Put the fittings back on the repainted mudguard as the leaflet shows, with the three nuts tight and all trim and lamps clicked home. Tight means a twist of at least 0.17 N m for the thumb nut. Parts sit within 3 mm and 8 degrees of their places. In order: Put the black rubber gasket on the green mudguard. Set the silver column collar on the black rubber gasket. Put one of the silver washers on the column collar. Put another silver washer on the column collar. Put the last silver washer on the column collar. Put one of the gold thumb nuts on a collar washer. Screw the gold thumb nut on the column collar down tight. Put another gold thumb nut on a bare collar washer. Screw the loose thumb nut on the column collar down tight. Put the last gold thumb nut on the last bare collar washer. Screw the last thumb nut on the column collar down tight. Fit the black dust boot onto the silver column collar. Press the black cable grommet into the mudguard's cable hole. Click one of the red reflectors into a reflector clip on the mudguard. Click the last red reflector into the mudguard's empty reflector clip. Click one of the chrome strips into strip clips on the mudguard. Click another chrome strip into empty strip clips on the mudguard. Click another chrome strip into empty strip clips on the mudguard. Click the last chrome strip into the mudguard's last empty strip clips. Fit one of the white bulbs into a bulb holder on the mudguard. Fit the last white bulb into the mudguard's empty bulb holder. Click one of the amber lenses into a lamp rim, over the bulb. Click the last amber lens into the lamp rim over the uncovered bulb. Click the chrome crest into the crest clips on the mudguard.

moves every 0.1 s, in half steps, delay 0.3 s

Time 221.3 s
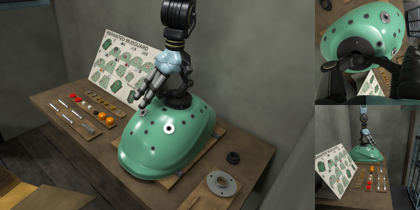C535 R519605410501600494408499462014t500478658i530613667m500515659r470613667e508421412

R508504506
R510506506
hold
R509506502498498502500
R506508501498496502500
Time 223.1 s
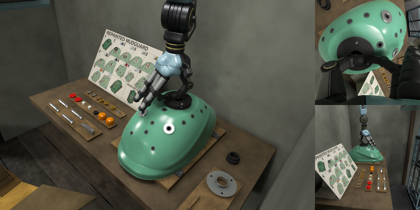C535 R519607411501600494408498462014t500479658i530613667m500516660r470613667e509423412

R507506505
hold
hold
Ri500505496r500505496
Rt500498500m500502500
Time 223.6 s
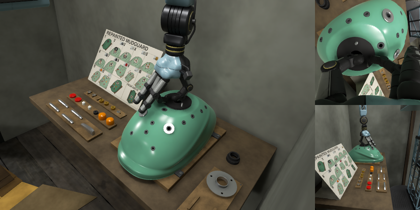C535 R519609411501600494408498462014t500479657i530613667m500516660r470613667e509425413

Rt500492501i500509492m500510501r500509492
Rt500488501i500509492m500515501r500509492
Ri500509492m500515501r500509492
Rt500493500m500516501
R500504500i500507494m500517502r500507494
Rt500496500i500506494m500519502r500506494
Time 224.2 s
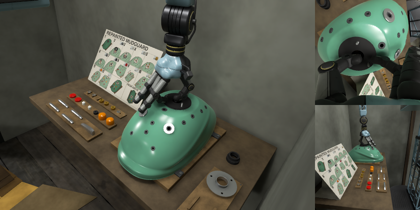C535 R520609411501600494408499462025t500471658i530617664m500520659r470617664e509425413

Rt500495501i500503497m500521503r500503497
Rt500494502i500505496m500522504r500505496
Ri500503497m500523504r500503497
Rt500495502i500503497m500521504r500503497
Rt500494503i500504496m500507502r500504496
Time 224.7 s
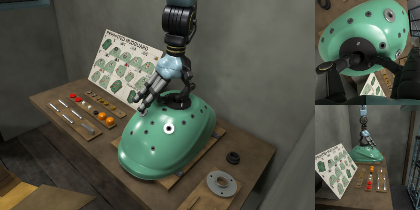C535 R520609411501600494407499463031t500469657i530620661m500523657r470620661e510426413

R500504502t500499502i500503497m500489499r500503497
R498504502t500500501i500502498m500485498r500502498
Ri500500499m500488498r500501500
R505504503i500501500r500501500
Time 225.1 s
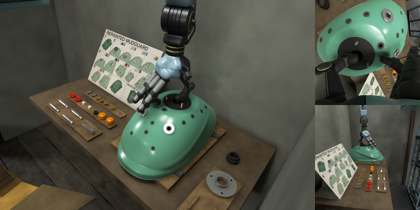C535 R519609411501600494407498462057t500464659i530618663m500544661r470618663e509425413

Ri500501499r500501499
Rt500501498i500510492m500502501r500507494
Rt500500499i500508493m500501501
R507496505t500500499i500507494m500502501e497492505
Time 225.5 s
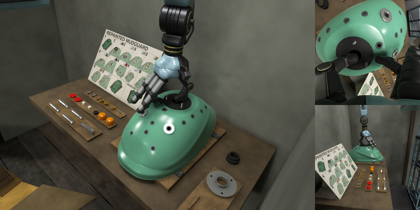C535 R518609410501600494408498462043t500464660i530615665m500530659r470618663e509425414

R507480505t500499500e497476505
R507466505t500501499i500498502m500498499r500499500e498460502
R509506504i500494505r500496503e503500503
R513526505498500502500r500495504e500518500
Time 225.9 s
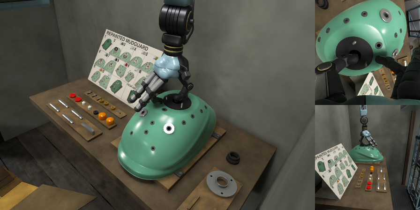C535 R518608410501600494408498462043t500464659i530623658m500531660r470623658e509425414

Ri500495504r500493506
Ri500495504r500493506
Ri500494504r500493505
R510510506r500497502
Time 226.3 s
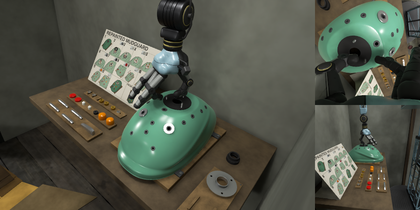C535 R517606410501600494408498462041t500465658i530619662m500529659r470621660e508422414

R510518506i500497502r500498501e500510500
R509524504i500498502r500498501e500516500
R509524504e500518498
Ri500498501r500498501e502508498
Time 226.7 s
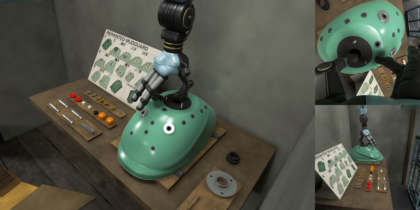C535 R518607410501600494408498462041t500465658i530613666m500529659r470613666e508423414

R505504503500500500500i500500499
R505504503t500501500i500512491m500503501r500513490
Ri500514489r500513491e499500496
R507502503t500501500i500511491r500511492e496500493
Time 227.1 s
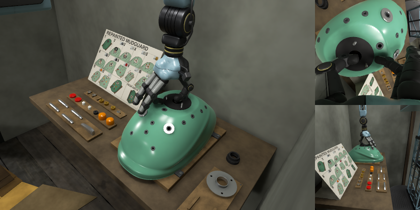C535 R518610410501600494408498462040t500465657i530611668m500529659r470611668e508426414

Rm500503502r500505496e494500491
Rt500500501i500505496r500502498e491502488
Re489502486
Re489504486
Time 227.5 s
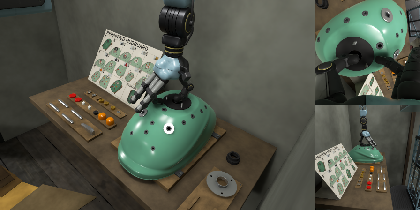C535 R518610411501600494408498462041t500466657i530621660m500530659r470623659e508426413

Ri500501499e488504484
Rm500502502e486504485
Rt500498501e486506485
Rm500502503e489506486
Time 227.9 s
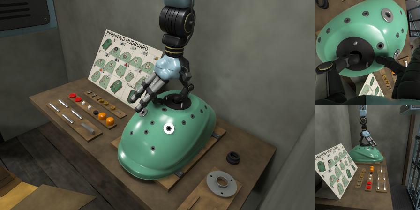C535 R519610411501600494407498462041t500467658i530625657m500531659r470624657e506426411

Re489506488
R500504502e492506492
Re495506495
Rm500501502
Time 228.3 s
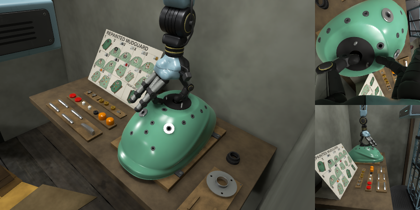C535 R519610411501600494407498462041t500467658i530625657m500531659r470625657e503427407

hold
hold
R500496500
R500484500
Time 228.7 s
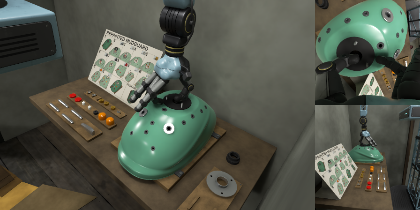C535 R519610411500600494407498462042t500466658i530625657m500532660r470625657e501427405

R500470500500502500500t500500499
R500458500502506500500m500499499
R502454498504516499500m500499498
R502454498506524501500
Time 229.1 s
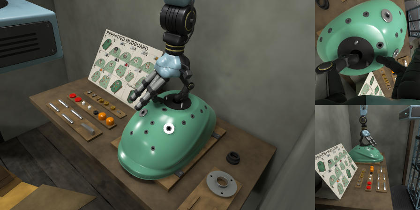C535 R519608411500600494407498462044t500466658i530625657m500533662r470625657e501426404

R500464498506528501500
R500478498506528501500
R500490500504516501500
hold
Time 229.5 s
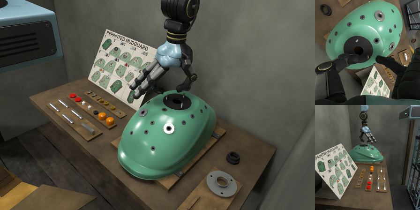C535 R519598410500600497403499475042t500466657i530625657m500532660r470625657e498417397

hold
R500500500500500500500
B499500500
B492500500
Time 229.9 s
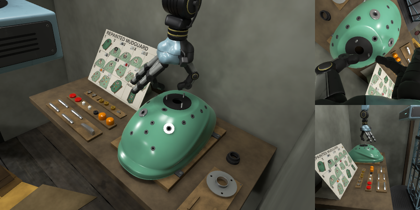C535 R519596410500600499401500485042t500466657i530625657m500532660r470625657e498414393

B478500500
B463500500
B452500500
R498498498 B447500500
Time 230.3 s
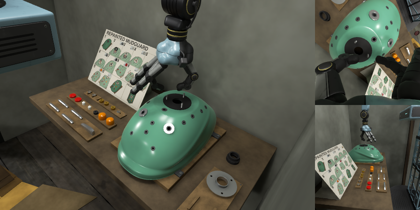C535 R518596409499600499401499485042t500466657i530625657m500532660r470625657e497414392

B447500500
B452500500
B461500501
B475500501
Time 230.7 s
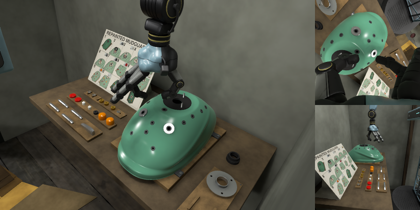C535 R503596393500600499401500485042t500466657i530625657m500532660r470625657e485414377

hold
hold
hold
hold
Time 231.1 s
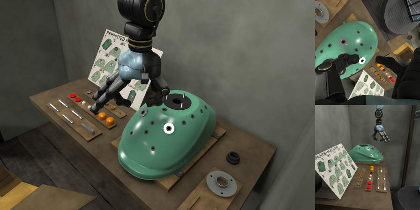C535 R493596382500600500401500485042t500466657i530625657m500532660r470625657e473414365

R507486494500514500500
R519476496500528500500t500499500m500501500
R529478493500534500500
R533486490500536500500
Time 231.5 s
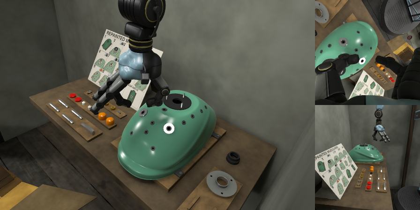C535 R494596382500600499401500486042t500466657i530625657m500532660r470625657e473414365

R539494489500536500500
R541498489500536500500
R538500487500536500500
R538500487500536498500
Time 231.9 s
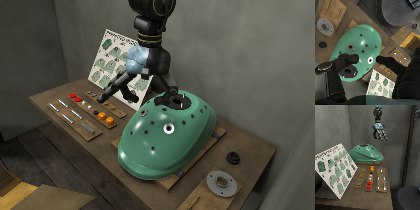C535 R501591381500600500401500513044t500465657i530625657m500533660r470625657e473412361

R538504487500536498500
R538506487500536500500
R538506487500536500500
R541506489500538498500e508514508
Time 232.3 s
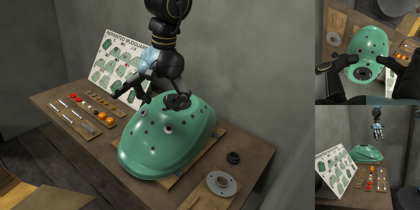C535 R509592378500600500408500540044t500465657i530625657m500533660r470625657e475413360

R539508489500538500500e509516512
R539510491500536500500e512518509
R540512487500536498500
R538512487500536498500
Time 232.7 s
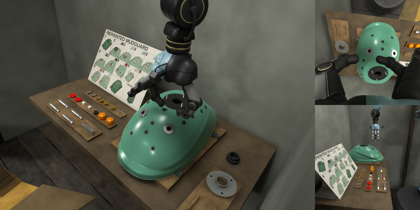C535 R518593375500600499423500564044t500465657i530625657m500533660r470625657e478416360

R537512490500536500500
R537514492500536500500
R537516490500536500500
R535518490500536498500
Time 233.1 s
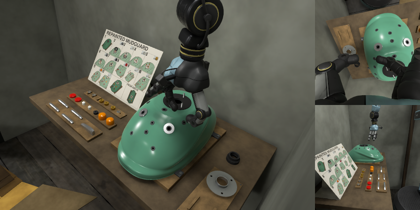C535 R526596373500600499444500583044t500465657i530625657m500533660r470625657e481420362

R537516490500536498500
R535518490500536500500
R535518490500536500500
R534520488500536498500e512528516
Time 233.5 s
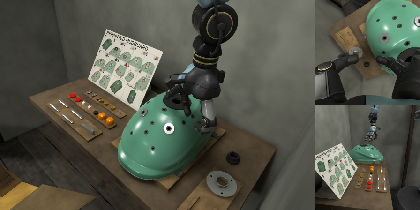C535 R534599371500600499470501595044t500465657i530625657m500533660r470625657e484425363

R532518489500536498500e511528514
R532520489500536498500e515530511
R534522488502536500500e515532511
R533524490502536500500e515534511
